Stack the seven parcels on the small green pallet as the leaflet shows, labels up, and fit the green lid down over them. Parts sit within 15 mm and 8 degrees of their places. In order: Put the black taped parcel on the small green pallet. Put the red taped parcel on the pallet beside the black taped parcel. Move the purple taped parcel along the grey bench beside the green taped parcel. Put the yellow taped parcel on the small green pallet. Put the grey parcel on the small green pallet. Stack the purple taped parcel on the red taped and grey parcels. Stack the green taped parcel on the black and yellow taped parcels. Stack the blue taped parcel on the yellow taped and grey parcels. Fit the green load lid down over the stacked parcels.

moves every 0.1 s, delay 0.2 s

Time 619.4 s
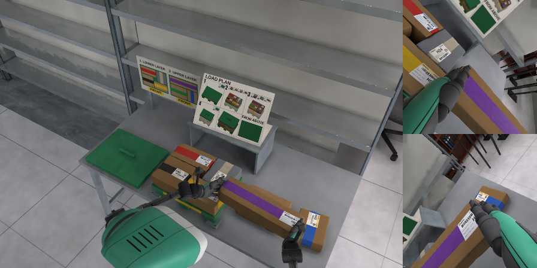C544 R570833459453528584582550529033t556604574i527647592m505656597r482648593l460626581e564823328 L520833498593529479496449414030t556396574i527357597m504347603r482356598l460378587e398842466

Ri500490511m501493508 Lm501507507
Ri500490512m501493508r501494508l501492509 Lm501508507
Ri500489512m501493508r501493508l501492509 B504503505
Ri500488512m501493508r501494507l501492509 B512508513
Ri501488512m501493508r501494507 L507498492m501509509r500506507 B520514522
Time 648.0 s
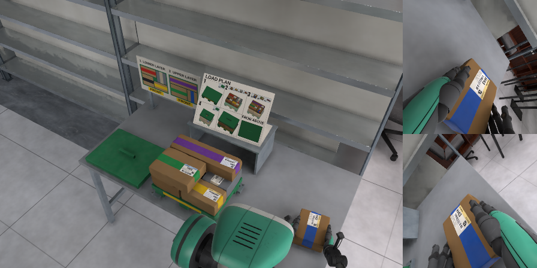C544 R616886480435528571573550547033t556604574i526647593m504656599r482648594l460625582e626841350 L615886480596528500515450415033t556396574i526353592m503344598r482353594l459376583e489858439

R458449494503503504500i501493508m501492508r500491509e486510487 L483448482499512495500i501509510r500506507l502506506e472492523
R458447494503503504500i501492509m501492509l501495506 L483445481498513495500i501510511m502509510r501507508l502506507e473489526
R457447494503503504500i501492508m501492508r500492508 L482444480498513495500m502510510e475487526
R457446495504502505500i501492508m501493507 L482444479498514495500m502510510r501508508l502506507e477485524
R457446494504502505500i501492508m501492507r501492508l501496504 L483444479498514495500m502510510r501508509e480484523
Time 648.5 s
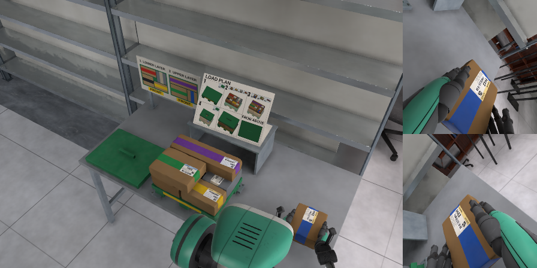C544 R605864474446530579579549536031t556604574i527645595m504654601r482645597l460623585e619847342 L603864475595529490506450414031t556396574i526355594m504345600r482354595l459376584e475855448

R459448495504501505500i501492508m501493506 L484446479497514495500i501510510l502507507e483483522
R462453496504500505500m501493506 L486451479497514494500i501510510m502510511r501508509e486484519
R466461499504499505500i500491509m501495504r500492508 L490460481497513494500i501511511e489487515
R471470501504498505500m501495504r500492509 L495470483497511495500l502507507e493490511
R477480504m500497502 L501479484497510495500r501509509
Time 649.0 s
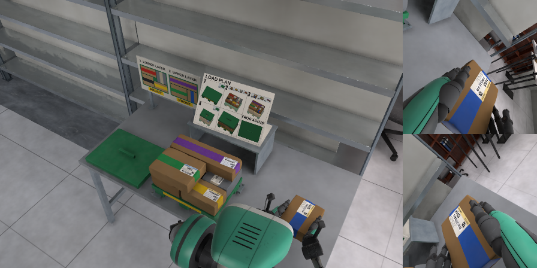C544 R593840467457529585583549525030t556604574i527644596m505654602r483644597l460623585e614851348 L590840470593530479497450413031t556396574i527355595m504346601r482354596l460377584e466847458

Rm500496502r500492508 Li501511511m501510511l502507508
Ri499491510m500498500l500496504
R487498506i500491510m500498500r500492509 Lm501510510
Rm500498500r500490510 Lm501509509
Ri500488513m500497502r500489512 L508497487i500511511
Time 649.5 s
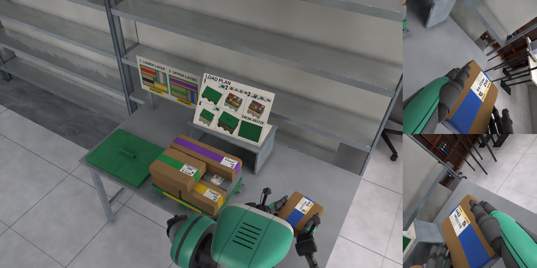C544 R589834466459529586584549523032t556604574i527646593m505656598r482647595l460624583e613852351 L587833468592530476494451413030t556396574i527356596m504346602r482355597l460377585e465845460

Ri500487514m500496503r500490511 Lm501510509 B499505503
Rm500496505r501488512l501493507 B498513509
Ri500486515l501493508 B496524516
Ri500485515m500496506r501488512 Lm501510510 B494533522
R483498509504494504500i500484516m500496506r501487513 B492541528
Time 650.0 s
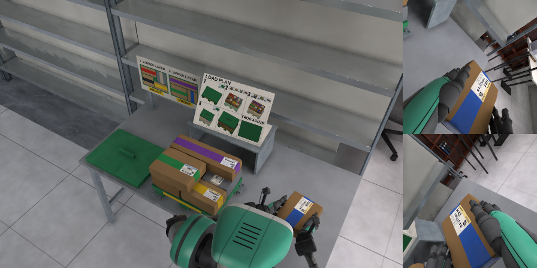C544 R586834468457529586583550525032t556604574i527647593m504655597r482647595l460624583e609852355 L584833470593531478495451413029t556396574i527357597m504347602r483355597l460377586e459845460

Rm500496506l501492508 L506497489496507494500 B491547532
Ri501484516m500495506r501487513 B491552535
R486497505i501483516l501492508 B490554537
Ri500483517m500495506r501487513 L510498488 B489555539
Ri500483516m500495507l501493508 Ll501507506 B489554538
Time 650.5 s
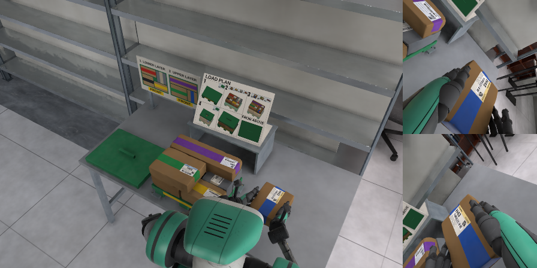C544 R553834483449529581581549533031t556604574i527645594m504654600r482645597l460623585e588852373 L551833485595530488504451413030t556396574i527357597m504347602r482355597l460377585e427845461

Ri500483516m500494508 B490552535
Lr500508509 B492546531
Ri500482516m500495506l501494506 B493540527
Lm501510510l501506506 B495531522
Lr500507508 B496522515
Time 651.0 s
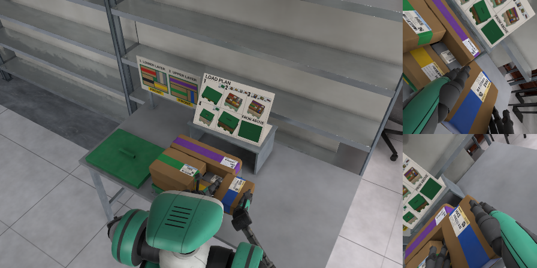C544 R515833495440530574576549542030t556604574i527644596m504654602r482644598l460622586e564852390 L512833497595530500515451414030t556396574i527356596m504347602r482355597l460377585e394845458

Rr502489511 B498512508
Lr501508508
Rr502489510l501495505 Lr501509509
Rr501490510 Lr501508508
Rm500495505 Li500512512r501507507
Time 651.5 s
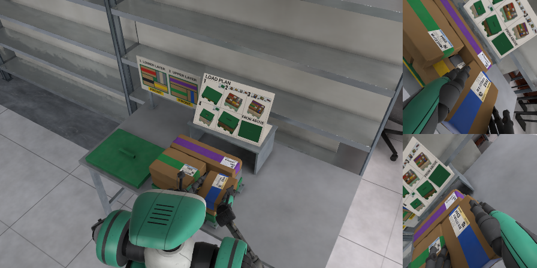C544 R504833497437530572575549545030t556604574i527644597m505654602r482644598l460622586e558852393 L500833499595530503519451415030t556396574i527356596m504347602r482355597l460377585e386845457

Rl500495505 Lr501508508
Rm500496504r501490509 Lr501509508
Rl500496504 Lm502510511l502506507
Li500513512
Ri500482516 Lr501510509
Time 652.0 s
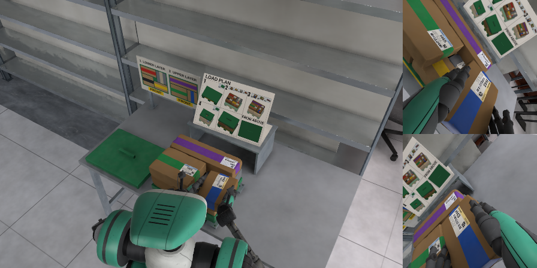C544 R504833497437530572575549545030t556604574i527644596m505654602r482644598l460622586e558852393 L501833499595530503519451415030t556396574i527356596m504346602r482355597l460377585e386845457

Ll502507508
R498500502500500501500m500495505 L501500500500501499500m502511511r501510510
R491504511501498503500 L507503504499506497500r501509509
R483508524503496506500m500498502r501492508 L514507508497513493500i500511509m502510509r501508508l502506506
R479512531504497507500i499485512m500501499r501495505l501500500 L515511514496517491500r501505505l501502502
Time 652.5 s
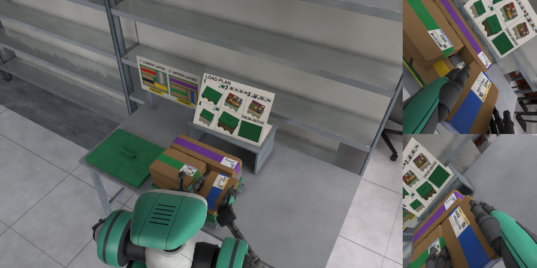C544 R505834497440531574577548542026t556604574i527639602m505650605r483640602l460620589e557853395 L500834500594532506522452415025t556396574i526361601m504351607r482360602l461381590e386845457

R479514533503500505500i499484513m500500501l500499501 L512513518497516492500i501509509m502508507l500503503
R480513529503500505500m500499502r500491508e483505518 L511510515498515493500m502507507r501506507l500503503
R482509523503498505500 L510506508498513493500l500504505
R485504514503496505500r500490510l500496505 L511502498r501506507
L512498492m502509509
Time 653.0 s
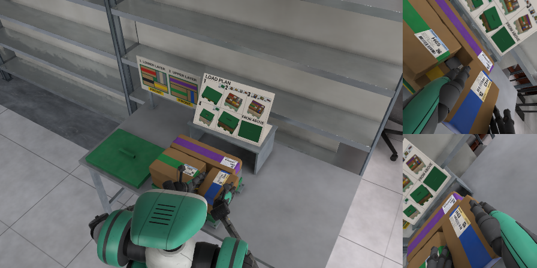C544 R503840511446530579580548536031t556604574i527644595m505655600r483646596l460624583e549855402 L500840512595529491508450414030t556396574i526356596m504346601r482355597l461377586e382841460

R486498504i499482517m499497503r500491510 Li502513513l501508507
Rr500490511 Lm502510510l500505505
Ri499481517 L513497488r502507507l501507506
R487500506503494505500m500496504 L514500490i502513512l500504504
R489504509 L517504492497508495500
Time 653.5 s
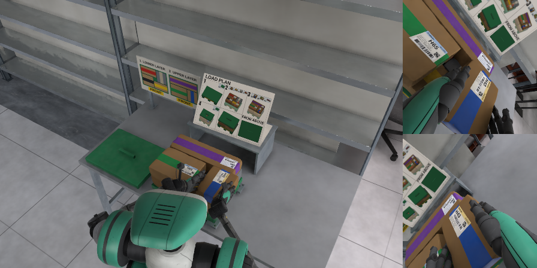C544 R502841512447530579580548535031t556604574i527645595m504655600r482646596l460624584e548855403 L499841514595529490506450414030t556396574i526356596m504346602r482355597l461378586e382840460

R490508511503495506500i500480517m500496504 L518507493
R490509510r501490510l500496504 L517508493497509495500
R489508508i500480518m500496505 L516508491m501510510
R488507507503494505500l500495505 L515507489i502514513
R487505505m501495505l501495505 L514504488
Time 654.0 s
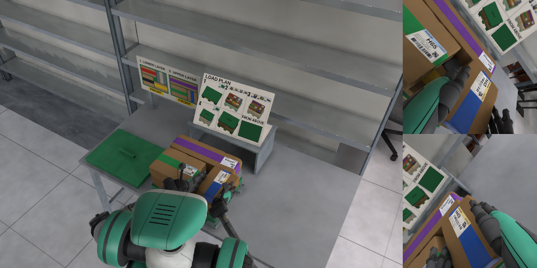C544 R504845514448530580580549534030t556604574i526644596m504654601r482645597l460623584e547856402 L501845516595530489506450414030t556396574i526356596m505346601r483355597l461377585e384841461

Ri500480517m501496505 L514501487
Rr500490509 Lr501507507l499504504
R486500505l500495505
Li501514514
R487499505502494505500m499497503l500495505 L512499488497507495500m500510510r500507507e501498503
